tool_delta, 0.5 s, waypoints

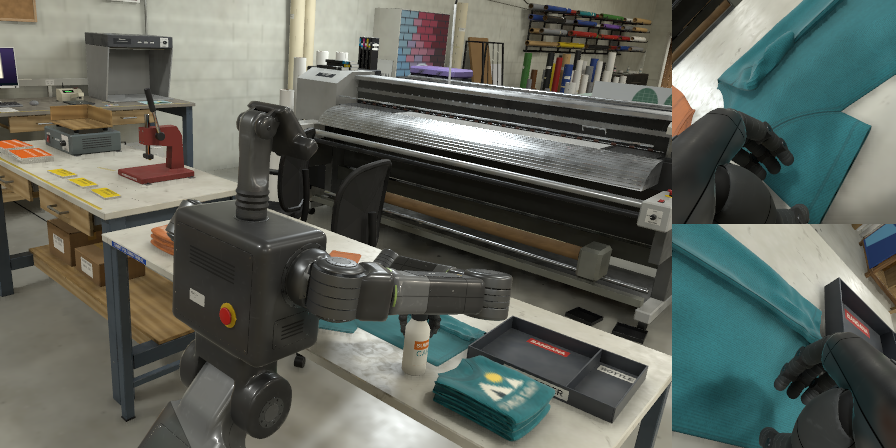R 250 734 1377, 8 99 -13, 84 0 54, 36, tips 15 21 124, 21 72 125, 4 72 125, -12 73 122, -27 74 109. L 14 743 1481, 0 100 0, -69 0 -73, 37, tips 15 -21 124, 21 -73 125, 4 -73 125, -13 -74 122, -28 -75 109. Base. Camera 778, 2 31 95, 100 -6 0

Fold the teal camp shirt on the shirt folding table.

R493497530496501497501t500500500i500500500m500500500r500500500l500500500 L499501520501500499501t500500499i500500500m500500500r500500500l500500500 B500500500
